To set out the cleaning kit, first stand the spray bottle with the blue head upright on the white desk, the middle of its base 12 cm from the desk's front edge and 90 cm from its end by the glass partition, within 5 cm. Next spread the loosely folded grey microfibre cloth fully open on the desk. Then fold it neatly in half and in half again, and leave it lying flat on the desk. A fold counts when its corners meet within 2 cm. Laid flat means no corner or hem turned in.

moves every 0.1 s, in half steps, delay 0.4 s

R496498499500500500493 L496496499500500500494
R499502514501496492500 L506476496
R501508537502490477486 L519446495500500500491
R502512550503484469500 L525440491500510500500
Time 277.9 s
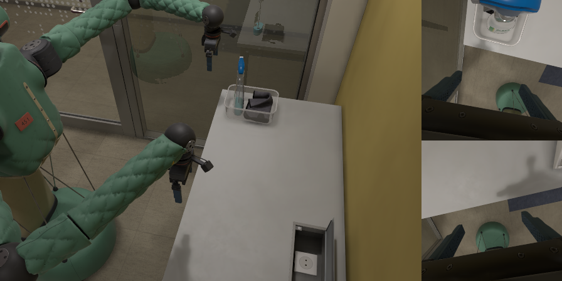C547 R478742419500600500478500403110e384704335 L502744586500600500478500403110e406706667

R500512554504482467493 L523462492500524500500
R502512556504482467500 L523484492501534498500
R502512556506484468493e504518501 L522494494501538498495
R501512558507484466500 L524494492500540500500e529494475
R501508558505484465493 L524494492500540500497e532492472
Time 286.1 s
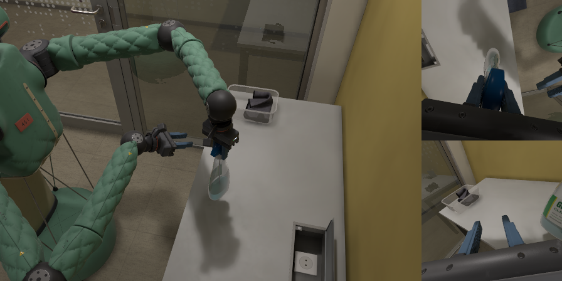C547 R480754480582538542546500411040e389738340 L506735441500600501425500566029e460693558

L477510394501516498500e475520377
L476514396498514499500e473522378
L479524410498512499500e472530397
L484534431498510499500e476532409
L490548464
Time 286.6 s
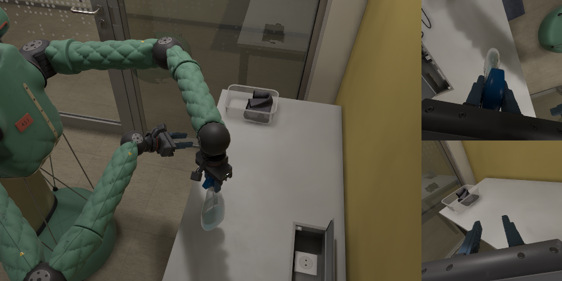C547 R480755480582538543546500411040e390738340 L501739412500600501435499576029e458695531

L496554488
L499546502
L499528504
L497512503
hold
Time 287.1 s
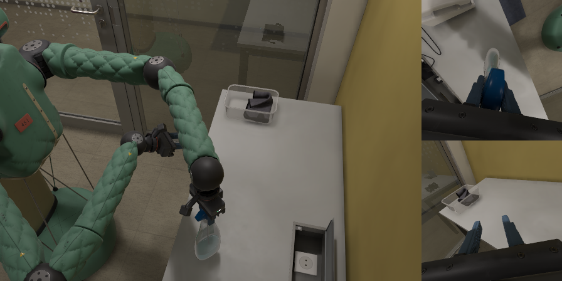C547 R480755480582538543546500411040e390738340 L496748391500600500442500582029e453699511

hold
hold
L499496504500500500500
hold
hold
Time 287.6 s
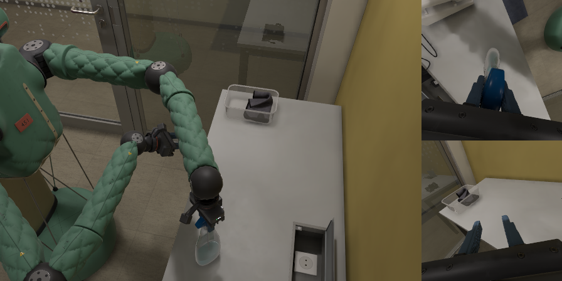C547 R480754480582538542546500411040e390738340 L496755391500600500442500582029e453704511

hold
L497494503
hold
hold
hold
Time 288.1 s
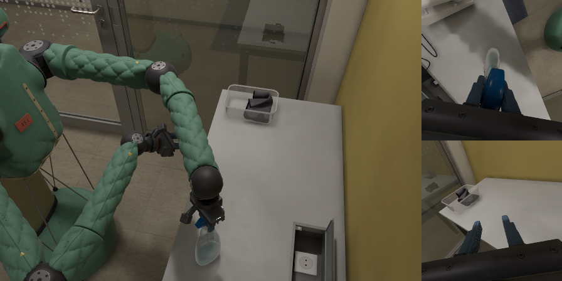C547 R480755480582538543546500411040e390738340 L497755391500600500442500582029e453704511

L499496504500500500533
hold
hold
hold
hold
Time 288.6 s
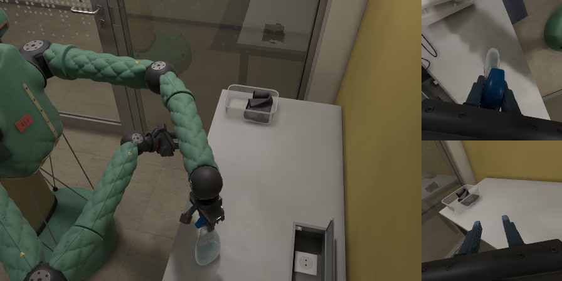C547 R480755480582538543546500411040e390738340 L496755391500600500442500582029e453704511

L497472501
L497432501500500500503
L501406513500496500500
L506408534500492500500e495462507
L514436563500484500500e508476540
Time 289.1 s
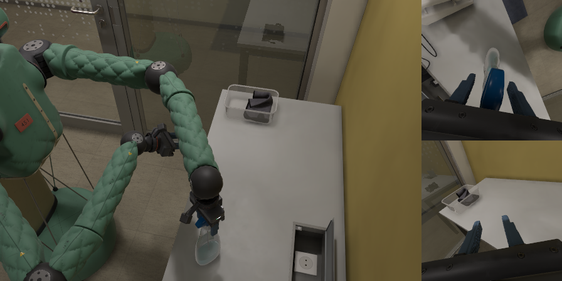C547 R480755480582538543546500411040e390738340 L496755391500600500442500582062e453704511

L521468588500472500496e519492561
L526496603499466502500e524510580
L527506607499466502500e523512584
L526508609500466500500
L524508608500466500496
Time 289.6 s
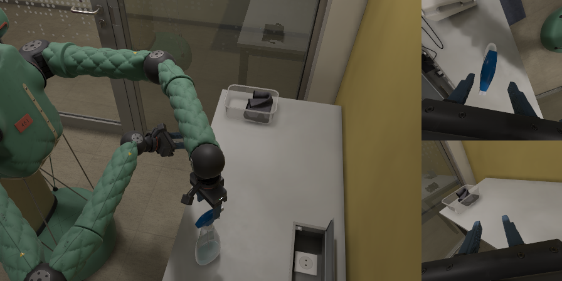C547 R479754480582537543546500411040e390738340 L498737397501600500438500578065e454694516

L525508606500466500500
L526510609502466501500e507512580
L524510608501466503500e504510577
L526508609499466502496e504516579
L527512607500466500500e500518577
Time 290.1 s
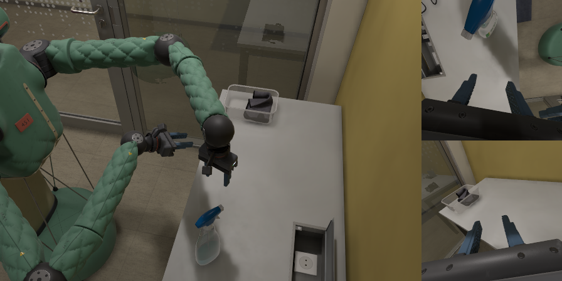C547 R480755480582538542546500411040e389738340 L505738424501600500417501555057e460695543

L528514610500466500500e498520577
L525518606500466500500e495522573
L525518606500466500496e495522569
L525522606502468501500e491522567
L524522604502470501500e490524563
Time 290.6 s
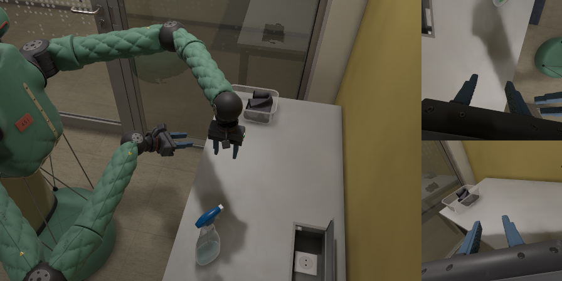C547 R480754480582538543546500411040e389738340 L512741450500600500404500529053e460696568

L523524601500472500500e490524558
L525528602500472500496e484522563
L525530600500474500500e484524556
L523530599500476500500e487528551
L522532597500476500500e485526548
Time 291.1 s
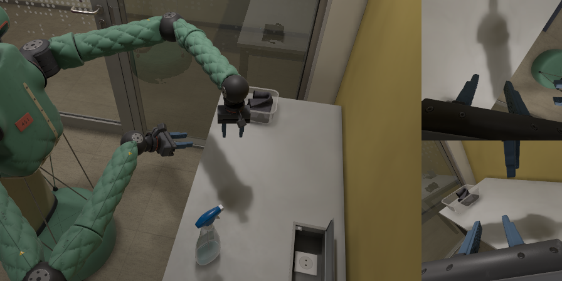C547 R480755480582538542546500411040e389738340 L520748480500600500400500497049e457700590

L522538599500474500496e483528549
L524538598500474500500e483526545
L524538598500474500500
L523538595502476501500
L521538594500476500497
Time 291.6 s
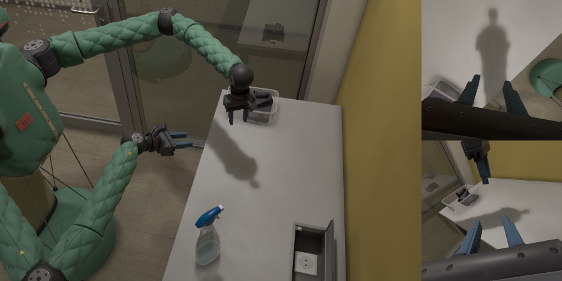C547 R480755480582538542546500411040e389738340 L527756507500600500404500473045e452705609

L523538595500474500500e482524534
L523536595501474498500e485516528
L522536592503476499500
L522538592500476500496
L524536593500474500500
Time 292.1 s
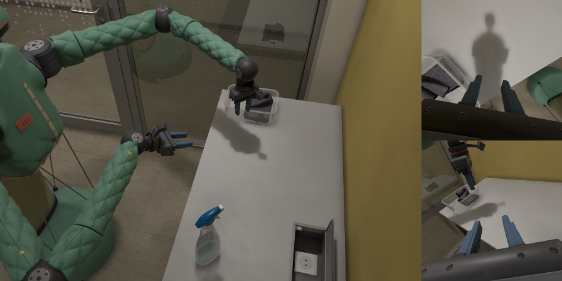C547 R480755481582538542546500411040e389738340 L533767532499600500413499452038e445711624

L522538597500474500500e489518517
L515526570500482500500e498514506
L505508532501492498500
hold
hold
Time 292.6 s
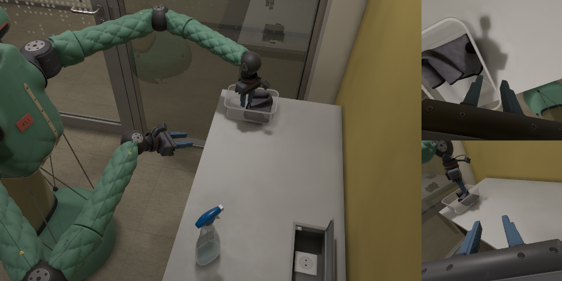C547 R480755480582538542546500411040e389739340 L540778558499600500426499433034e439715635

L499496497
hold
hold
L498496499
L498496499
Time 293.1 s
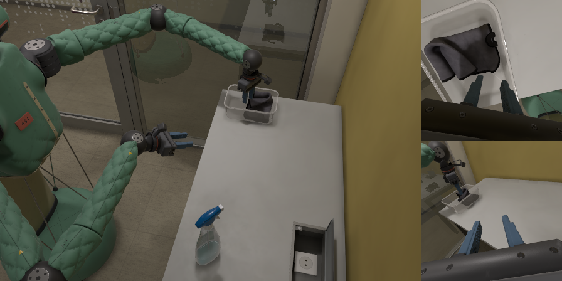C547 R480755480582538542546500411040e389738340 L543782567500600500432500427034e437716638

hold
hold
L498502499
L497532497500502500500
L495562496500504500500
L495570496
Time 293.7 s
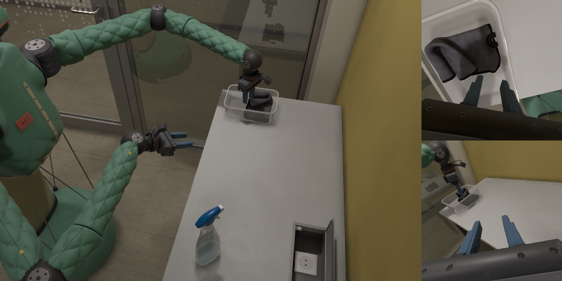C547 R480755480582538542546500411040e389738340 L543783567500600500432500427034e437716638

L497558497500502500500e515526478
L497550497
L496540499
L496526500
hold
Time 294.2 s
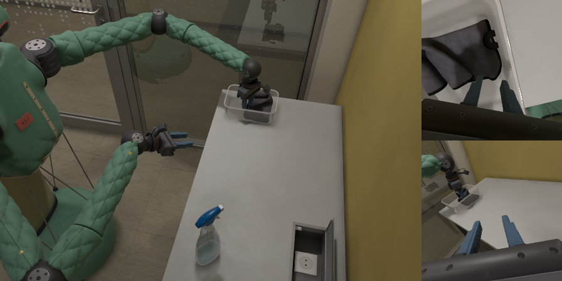C547 R480755481582538542546500411040e389738340 L543795567500600500431500428034e437721637

hold
L498494499500500500490
L498496499500500500490
L499496497500500500490
L498496499500500500490
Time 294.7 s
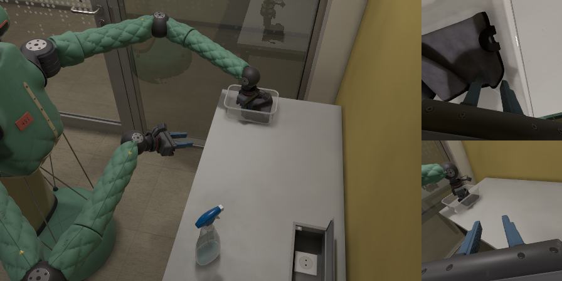C547 R480755481582538542546500411040e389738340 L542803567500600500430500428034e438725636

L498496499501500498490
L496496499501500498493
L496496499500500500495
hold
hold
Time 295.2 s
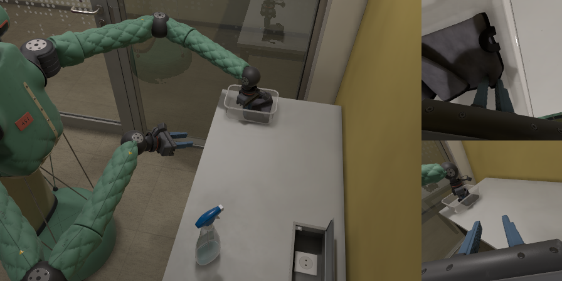C547 R480755481582538542546500411040e389738340 L543803567500600500430499428011e438725636

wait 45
L496494499
hold
hold
hold
hold
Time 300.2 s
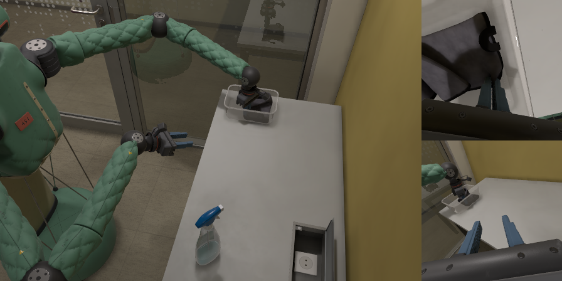C547 R480755481582538542546500411040e389738340 L542803567500600500430500428004e438725636

hold
L499454497
L499414497e508472490
L497394497e511462489
L494396498
L496396499
L499394497
L498392495e512462481
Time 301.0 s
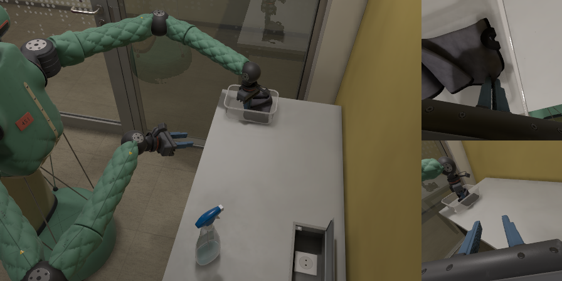C547 R480755481582538542546500411040e389738340 L543795567500600500431500428004e437721637

L494386493
L492380493
L492380493
L493380491502500501500e513458473
L494380489e514452469
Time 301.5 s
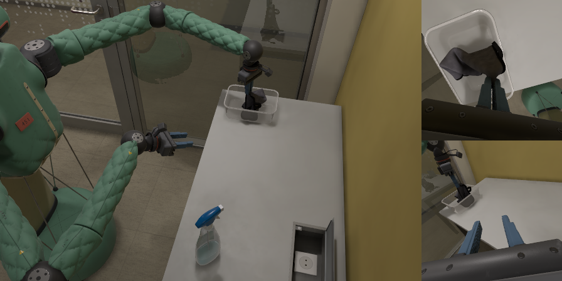C547 R480755481582538542546500411040e389739340 L542768566500600500430500428004e436711638

L491378486e515454467
L487382484e516458465
L485386479e515456463
L484386474
L482392469
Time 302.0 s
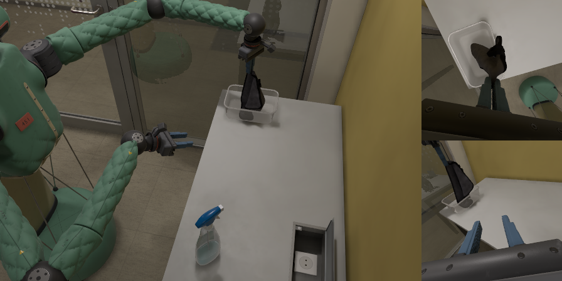C547 R480755481582538542546500411040e389739340 L541741565500600500430500428004e437699635

L480394464
L477398459e512444453
L474398456e504424452
L473398455e496414449
L474406457e496422449
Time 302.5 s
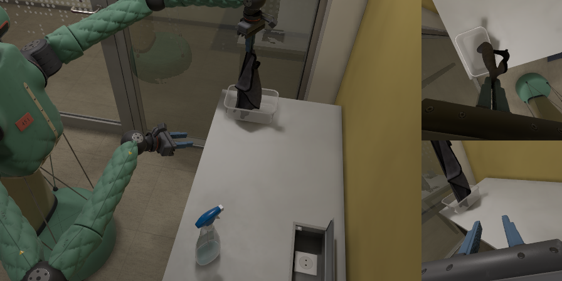C547 R480755481582538542546500411040e389739340 L538708559500600500430500428004e438687630

L483438472e501452460
hold
hold
hold
hold
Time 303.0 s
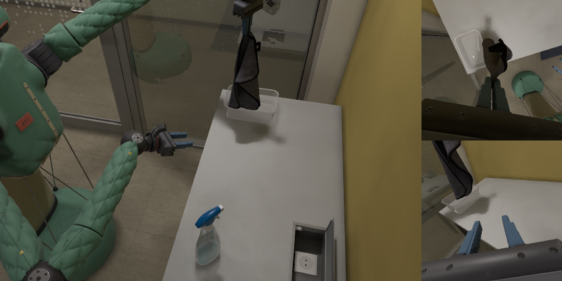C547 R480755480582538542546500411040e389739340 L533685549500600500430500428004e436668621

hold
L493494495
L493494495
hold
hold
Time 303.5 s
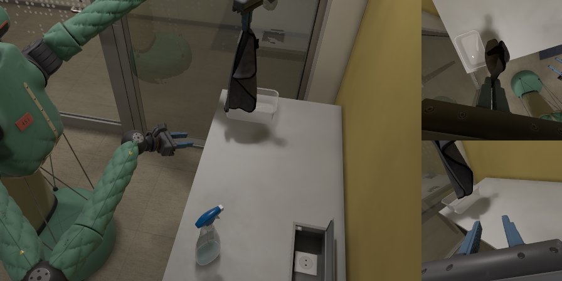C547 R480755481582538542546500411040e389739340 L532681547499600500431500428004e435665620

hold
hold
hold
hold
hold
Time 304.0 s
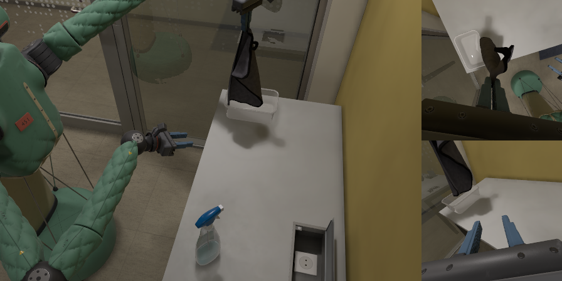C547 R480755480582538542546500411040e389739340 L531680547500600500430500428004e435665620

hold
hold
hold
hold
hold
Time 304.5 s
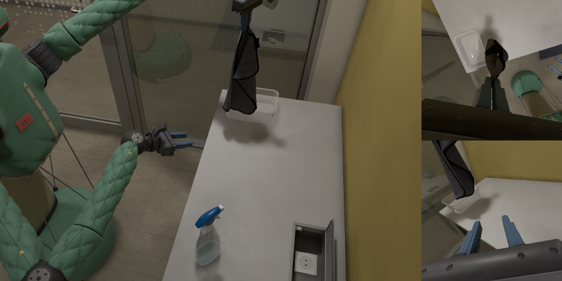C547 R480755480582538542546500411040e389739340 L531680547500600500430500428004e435665620

L483496466500514500500
L471496431500528500500
L466496411500536500500e522498455
L467496414500536500500e520496454
L466496418498536499500e523498453
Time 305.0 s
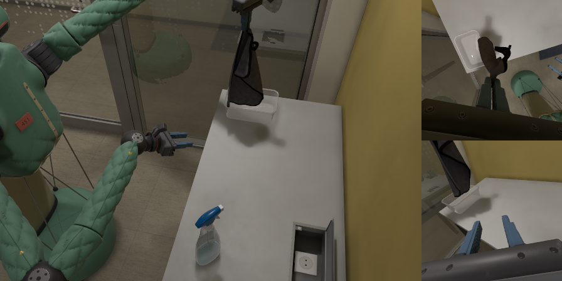C547 R480755481582538542546500411040e389739340 L531680547500600500430500428004e435665620

L466496418498536499500e527502448
L467496419500536500500e525502447
L467496414500536500500e524502443
L465498413500536500500e524504443
L466496418498534499500e524504443
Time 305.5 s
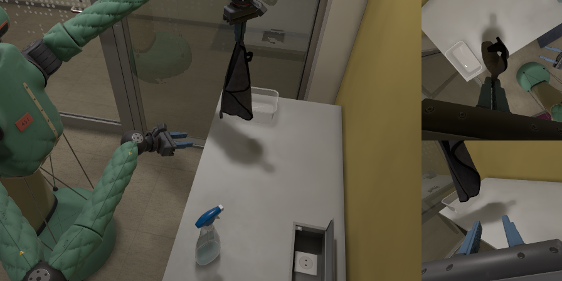C547 R480755480582538542546500411040e389739340 L524680527500600500412500452004e438664613

L472496433498528499500e520502450
L479496449500520500500
L482496459500516500500
L484496464500514500500
L489498479
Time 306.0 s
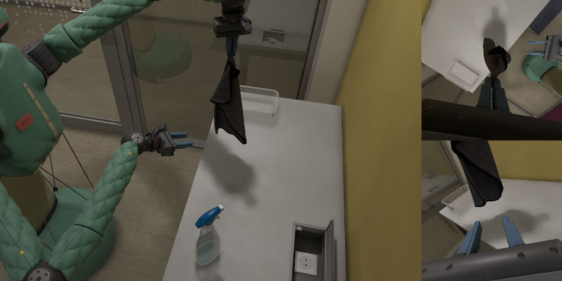C547 R480755480582538542546500411040e389738340 L516680505500600500402500482004e442663602

L495496491498504499500
hold
L497496503500500500500
hold
hold
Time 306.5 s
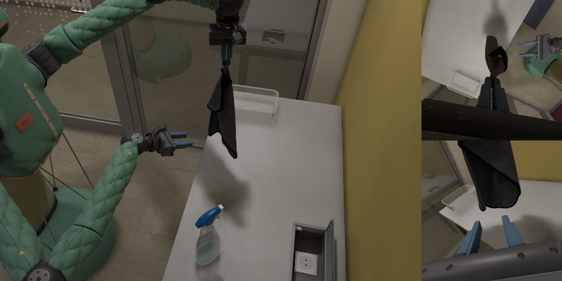C547 R480755480582538542546500411040e389739340 L512680494500600500400500496004e444662596

hold
hold
hold
hold
hold
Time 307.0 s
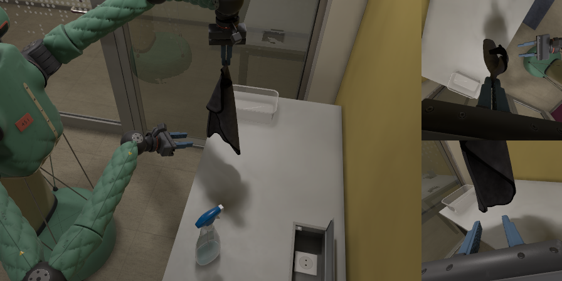C547 R480755480582538542546500411040e389739340 L512680494500600500400500496004e444662596

hold
hold
hold
hold
hold
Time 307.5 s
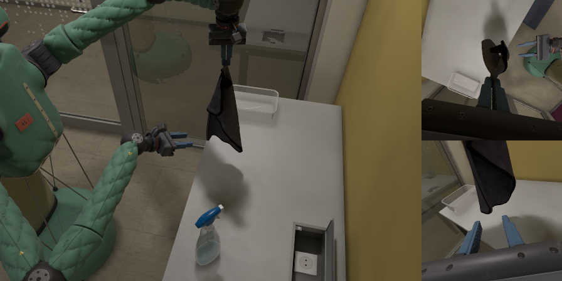C547 R480755480582538542546500411040e389739340 L512680494500600500400500496004e444662596

hold
hold
hold
hold
hold
